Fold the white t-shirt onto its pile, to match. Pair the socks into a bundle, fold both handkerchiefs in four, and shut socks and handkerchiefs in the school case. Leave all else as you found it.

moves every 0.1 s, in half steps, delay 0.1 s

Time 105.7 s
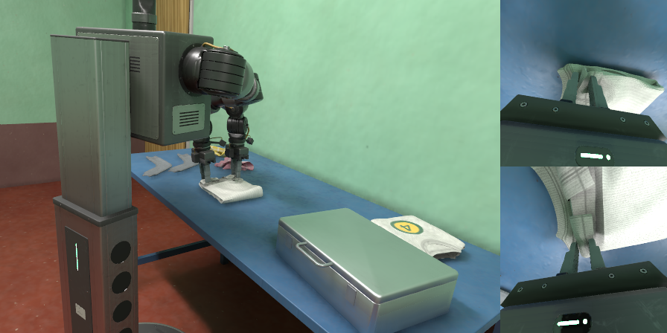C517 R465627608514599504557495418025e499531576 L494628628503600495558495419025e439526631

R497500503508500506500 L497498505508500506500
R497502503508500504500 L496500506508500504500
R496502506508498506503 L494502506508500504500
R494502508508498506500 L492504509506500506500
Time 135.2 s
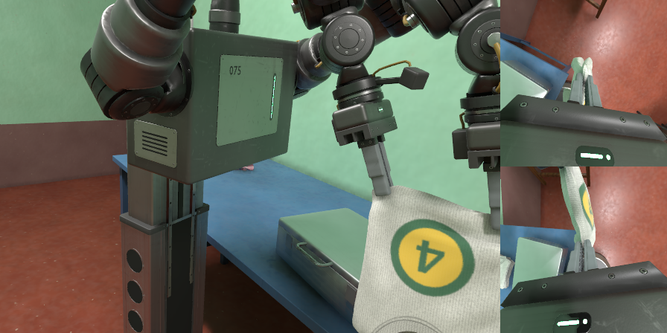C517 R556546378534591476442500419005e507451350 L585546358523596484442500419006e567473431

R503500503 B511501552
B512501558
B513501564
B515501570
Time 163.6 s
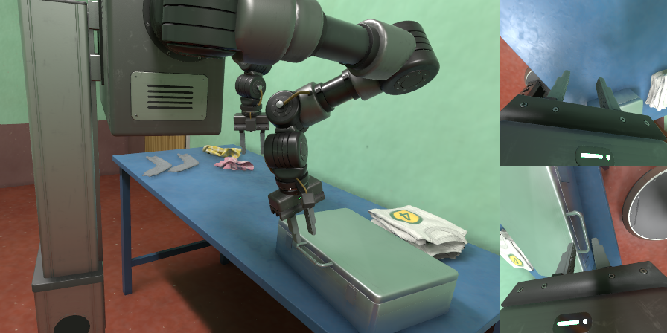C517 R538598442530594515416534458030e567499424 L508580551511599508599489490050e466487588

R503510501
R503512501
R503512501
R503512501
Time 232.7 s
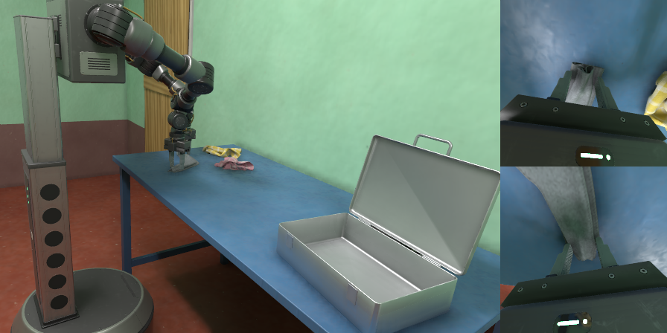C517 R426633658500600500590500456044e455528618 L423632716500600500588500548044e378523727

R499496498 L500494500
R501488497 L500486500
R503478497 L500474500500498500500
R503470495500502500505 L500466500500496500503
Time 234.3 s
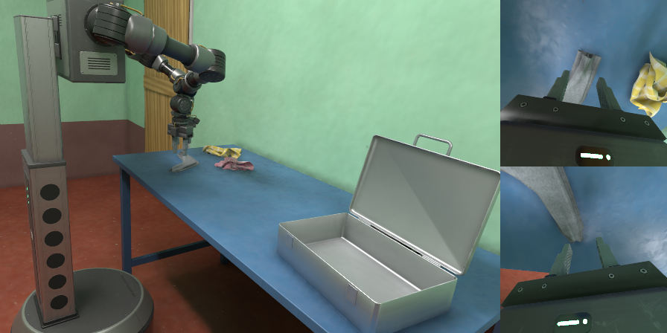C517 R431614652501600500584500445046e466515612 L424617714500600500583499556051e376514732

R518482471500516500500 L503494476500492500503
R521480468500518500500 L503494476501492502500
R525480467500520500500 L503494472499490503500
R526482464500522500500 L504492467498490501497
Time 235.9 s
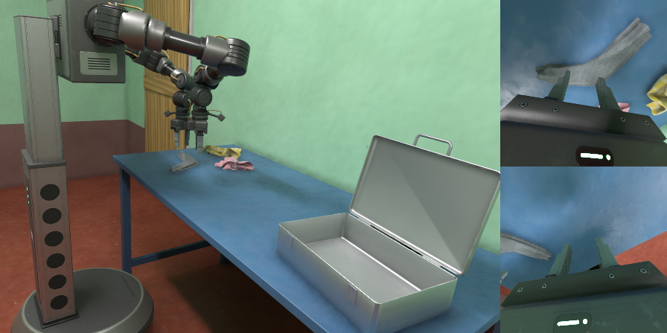C517 R456600616501600500522500402046e487505571 L427613682500600500558500582049e387518720

R545492437500538500500 L507498443500482500500e527498466
R542492442500536500500 L507498445500484500500e529490465
R525496462500522500500 L503500465500490500500e518494477
R508498487 L501500489
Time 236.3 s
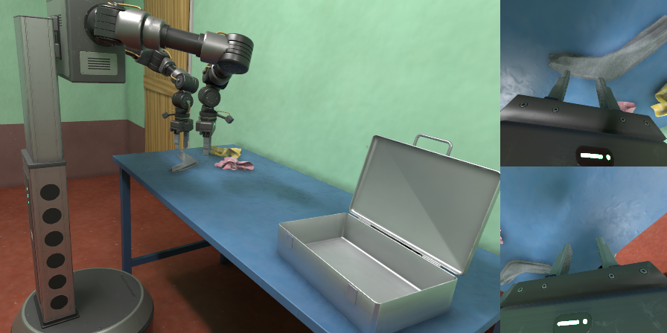C517 R466598603500600500494500400046e488503554 L429613670500600500547500588049e393518712

hold
hold
hold
L501510496500500500505
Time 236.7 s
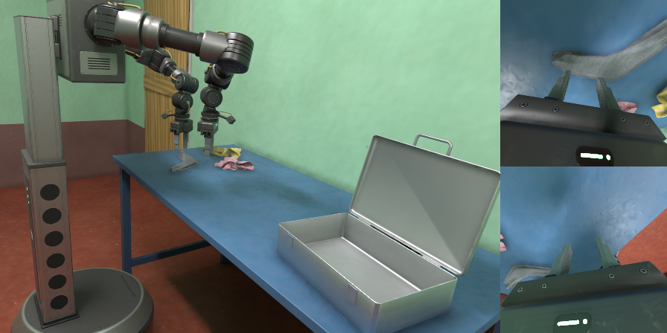C517 R467598602500600500491500400046e488502552 L429613669500600500546500589049e394518711

L500520494500500500504
L498526494500498500500
L497526497
L497526497
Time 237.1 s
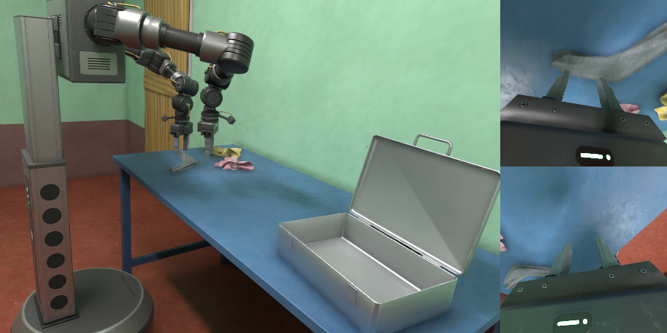C517 R467598601500600500492500400046e488502552 L429617668500600500545500589053e394522709

L498526494
L500526494
L500526494500498500504
L499526496
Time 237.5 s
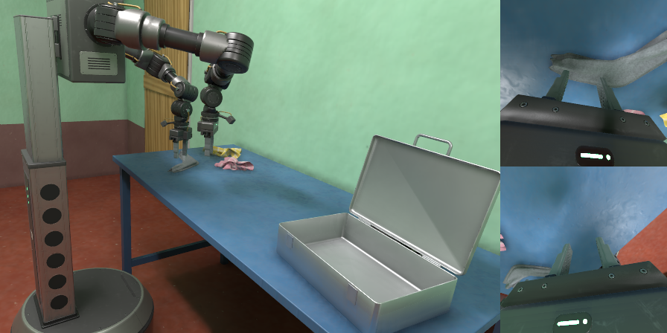C517 R467598601500600500492500400046e488502552 L428623667500600500545500589053e393525707

L498526494499500498505
L499524496499500498500
L499524496
L498526494500498500500
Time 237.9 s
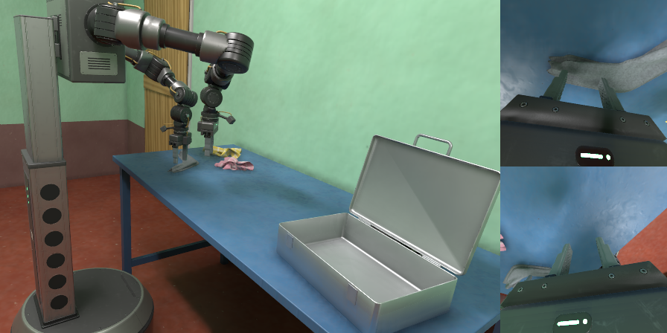C517 R467598601500600500492500400046e488502552 L428628666500600500544500590058e393528706

L498524494
L499514498
L499504498500500500505
hold
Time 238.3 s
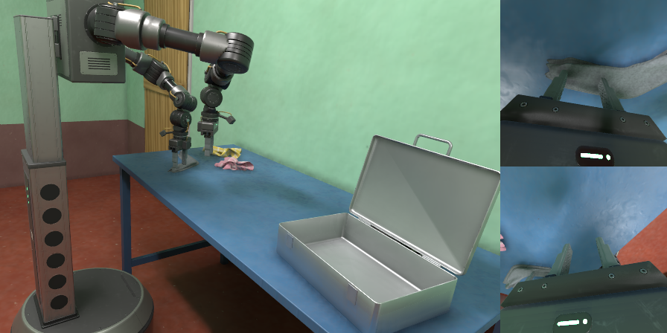C517 R467598601500600500492500400046e488502552 L428632665500600500543500590058e392531703

hold
L500500500500500500497
hold
hold
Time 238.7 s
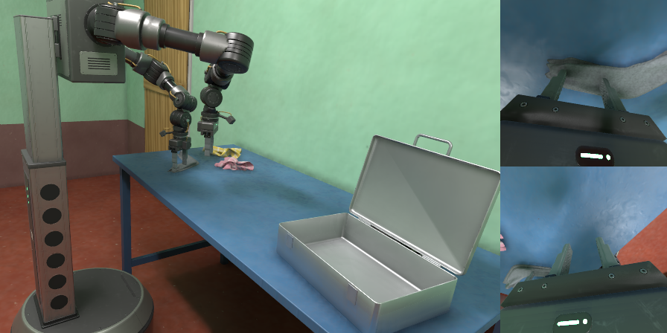C517 R467598601500600500492500400046e488502552 L428632665500600500543500590060e392531703

hold
hold
L500504500
L500506500
L498506501
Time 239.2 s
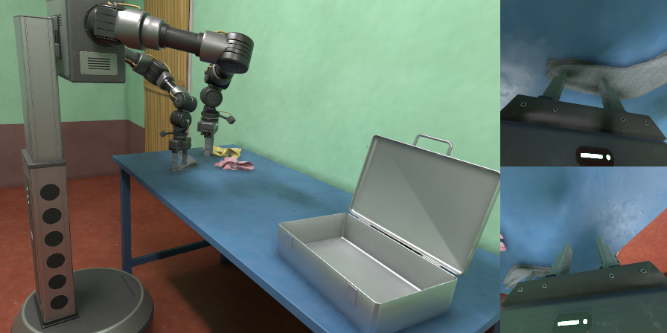C517 R467598601500600500492500400046e488502552 L428633665500600500543500590060e392532703

L501506502500500500494
L501506504
L501506504500500500490
L501506504
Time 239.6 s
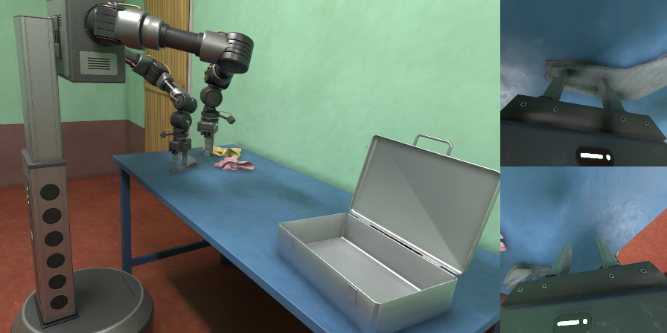C517 R467598601500600500492500400046e488502552 L428634666500600500543500590052e392532703

L502506506500500500494
hold
L502506506500500500495
L503506508
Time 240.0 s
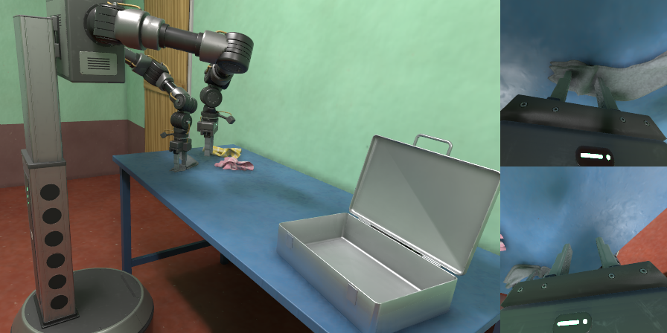C517 R467598601501600500492500400046e488502552 L429634666500600499543501590039e392532703

L503504508502500499495
L501506508
L501506508500500500495
L501506508
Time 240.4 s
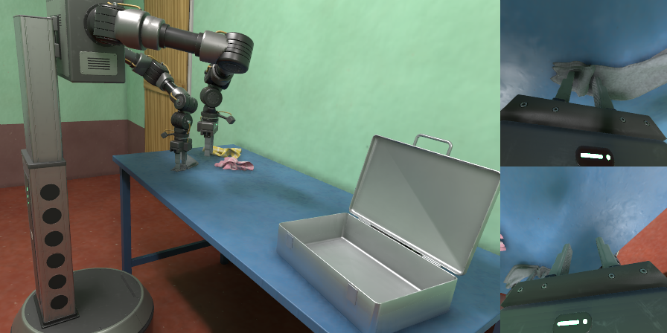C517 R467598601501600500492500400046e488502552 L429634667500600500543500590030e392532703

L503506508500500500494
L503506508
L503506508502500499496
L503504508
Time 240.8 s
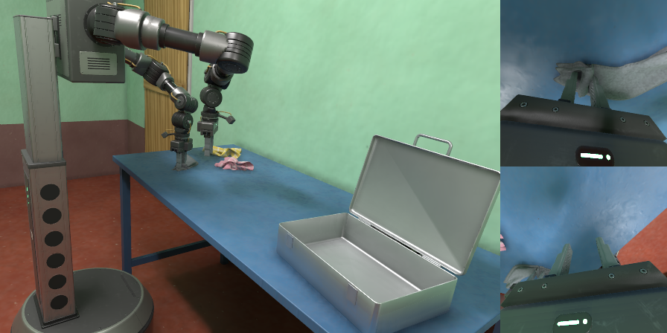C517 R467598601501600500492500400046e488502552 L430634668500600500543500590020e392532703

L503506508500500500494
L503506508
L501506508500500500495
L501506508
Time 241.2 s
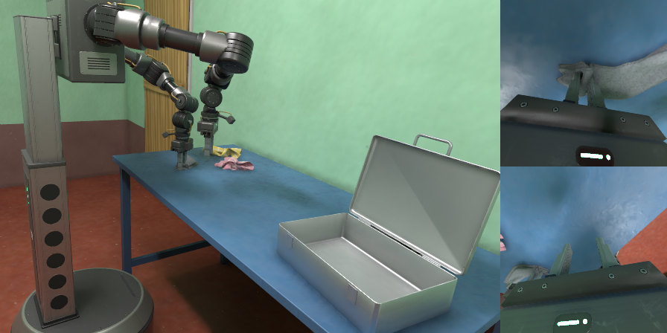C517 R467598601501600500492500400046e488502552 L430634669500600499544501590010e392532704

L502506506502500499497
L502506506
L502506506
L503506508
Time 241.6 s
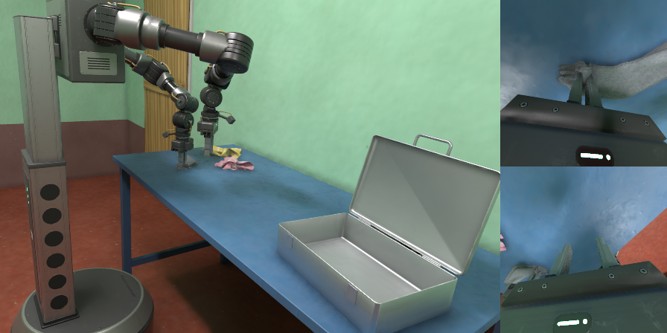C517 R467598601501600500492500400046e488502552 L430634670500600500544500590007e392532704

hold
hold
L499506504
hold
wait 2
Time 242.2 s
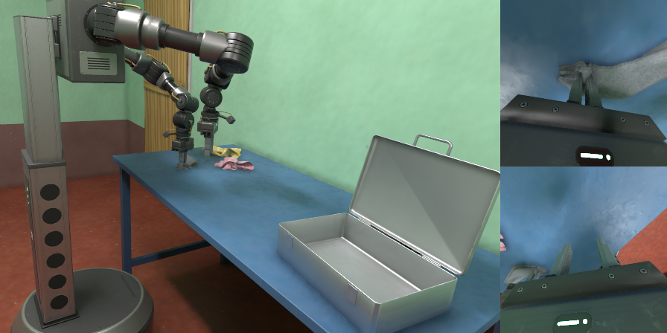C517 R467598601501600500492500400046e488502552 L431634670500600500544500590007e392532704

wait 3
L501496504501498502500
L499488504
L501484504498498501500
L501482504496496501500
L502482506496494501500
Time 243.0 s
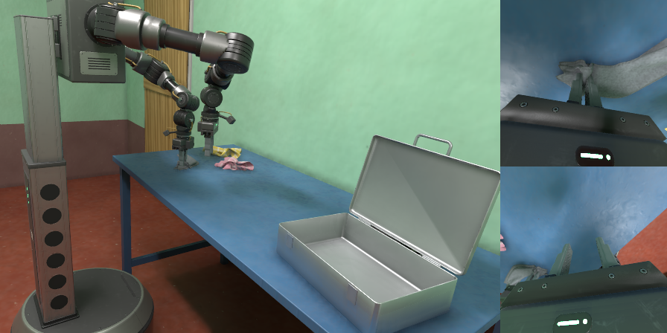C517 R467598601500600500492500400046e488502552 L431632671499600499543501590007e392531705

L503482508496494499500
L503484509496494499500
L505484509496494501500
L503486509494492502500
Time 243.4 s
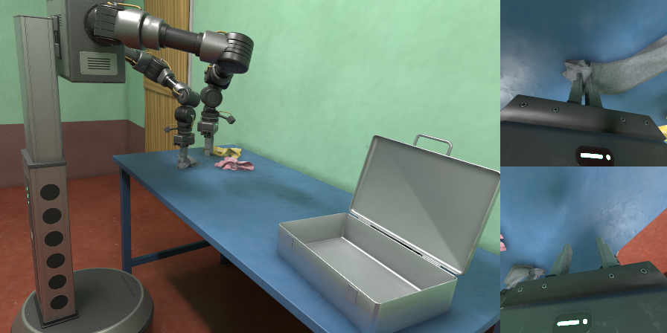C517 R467598601500600500492500400046e488502552 L431629673500600496539504592007e391529708

R500500500 L504486511492490503500
L505486515491488503500
L508486516490486501500
L508488518488484502500
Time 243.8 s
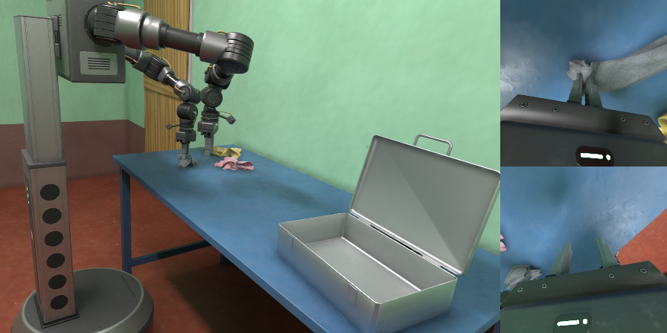C517 R467598601500600500492500400046e488502552 L432625676498599490531510595007e389527712

L508490518488482502500
L506494519487482500500
L504496520487482500500
L504498520487482500500
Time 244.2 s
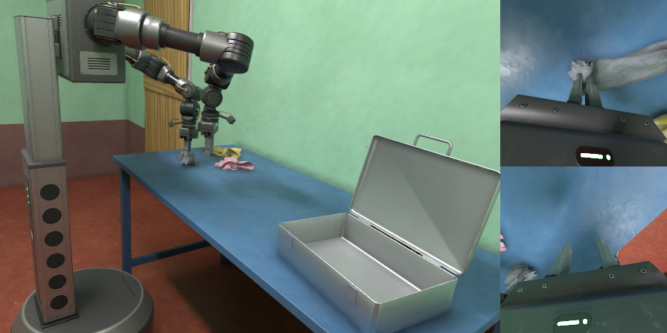C517 R467598601500600500492500400046e488502552 L434623679499598482520518596007e386527716

L504500520487480500500
L502502518485480501500
L502500520485478501500
L502500518485478501500
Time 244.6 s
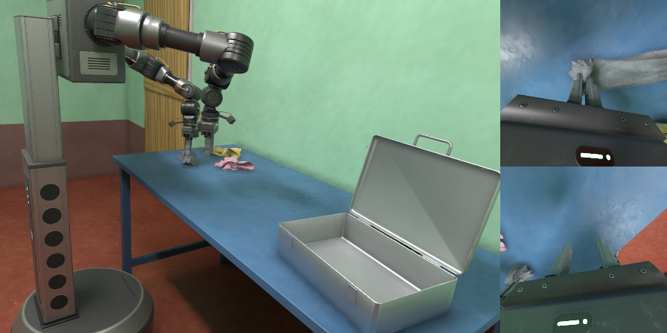C517 R467598601500600500492500400046e488502552 L435623683502596473506527596007e382529719

L500502519485480499500
L499504517487482498500
L499502517487482500500
L500502513487484500500
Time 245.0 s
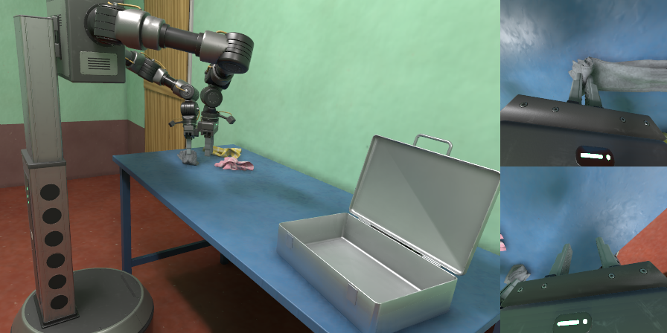C517 R467598601500600500492500400046e488502552 L435624688508592463490538592007e376531724

L500504513489488499500
L497506511491488499500
L497506511491488499500
L497508509491490499500
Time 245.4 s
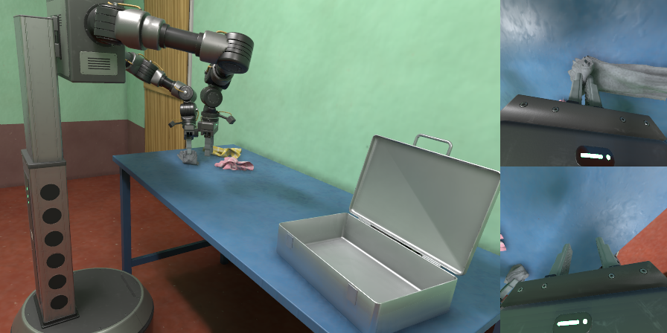C517 R467598601500600500492500400046e488502552 L435625690512589456481545587007e372534725

L499508509491492499500
L498510507491492499500
L497508505491494499500
L497506503496496499500
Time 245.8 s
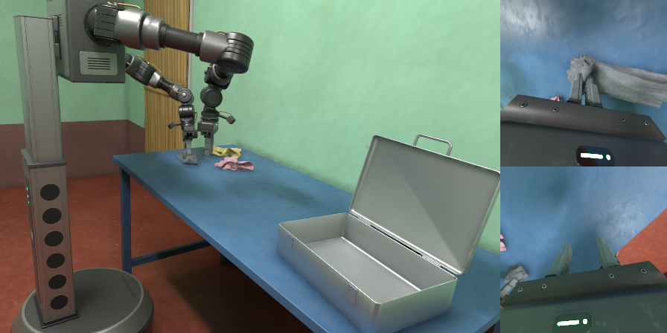C517 R467598601500600500492500400046e488502552 L435626692515586452477550583007e370535726

L501502502
hold
hold
hold
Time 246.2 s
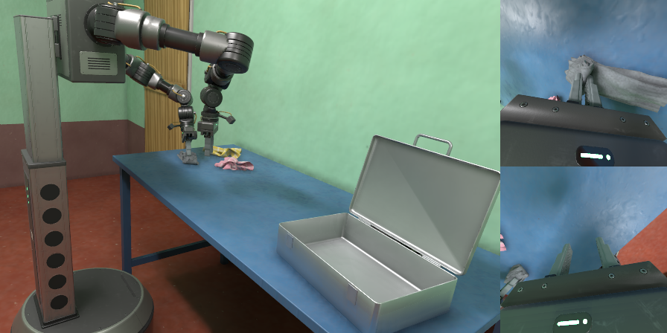C517 R467598601501600500492500400046e488502552 L434627692516585451476552582007e370536725

hold
L500498500500500500505
hold
hold
hold
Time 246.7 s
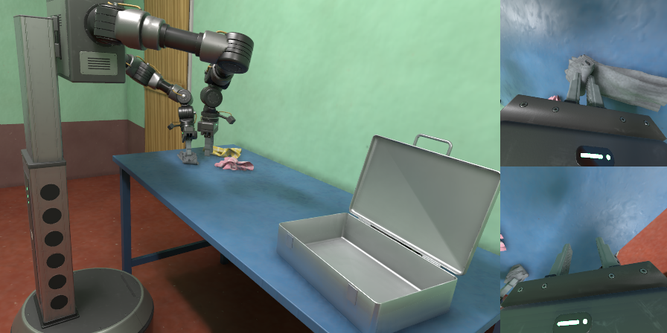C517 R467598601500600500492500400046e488502552 L434627692516585451476552582012e370536726

L498500501500500500510
L498498501
L498496501500500500506
L499494503
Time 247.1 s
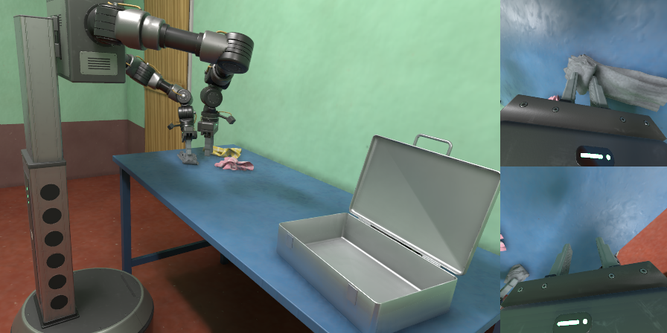C517 R467598601500600500492500400046e488502552 L434627692516585451476552582028e370536726

L497492503
L497488505
L497482505503500501503e498484513
L496474508507498502500e498478520
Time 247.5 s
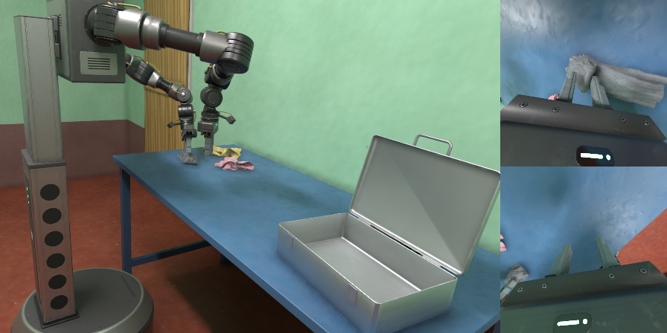C517 R467598601500600500492500400046e488502552 L434625693516586451476552582031e369535727

L497468509509498503500
L496466512510498505500
L496468514510498505503
L496474514512498504500
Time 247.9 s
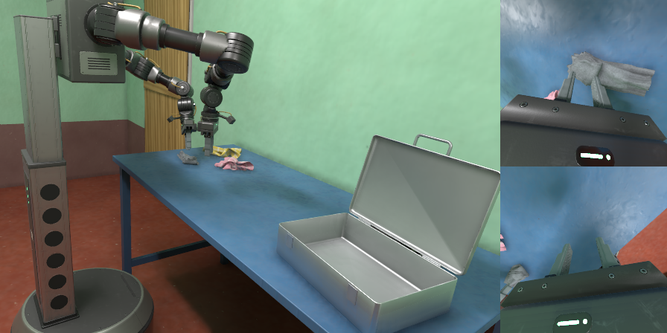C517 R467598601500600500492500400046e488502552 L433617696514590458473544585034e368529732

L496484514512496504500
L495492516512496504500
L493496517512496504503
L492500520513496506500
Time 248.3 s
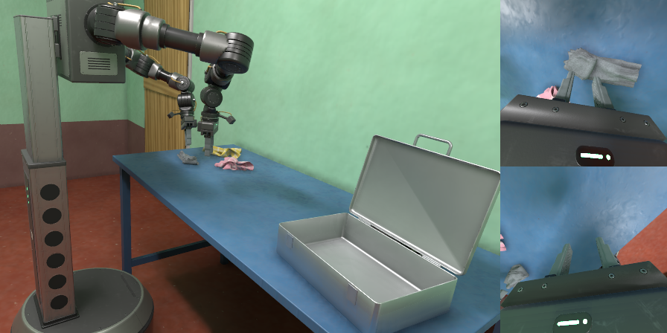C517 R467598601500600500492500400046e488502552 L432615699512594467469535588037e368526733

L490500520513496506500
L490502522515494506500
L487502525515492506503
L485504526515492508500
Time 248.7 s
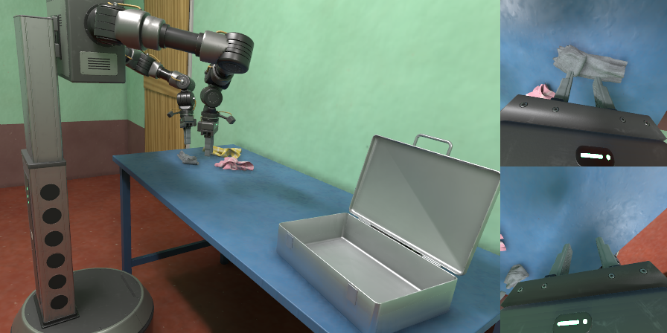C517 R467598601500600500492500400046e488502552 L430615703510597476465526590040e369525733

L484504528515492508500
L484506528515492508500
L485506530517492507504
L483508531518492509500
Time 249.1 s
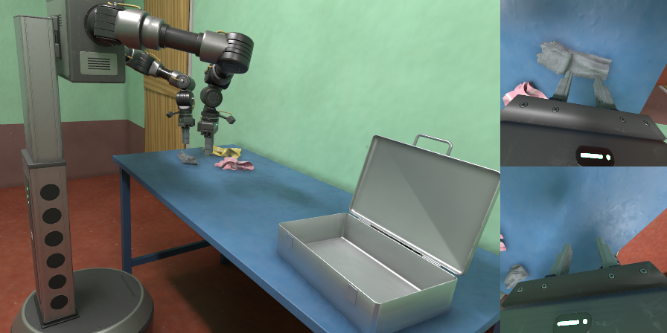C517 R467598601500600500492500400046e488502552 L427616710506599487458514590044e369524733

L483510531517492507500
L490506520512494504500
hold
hold
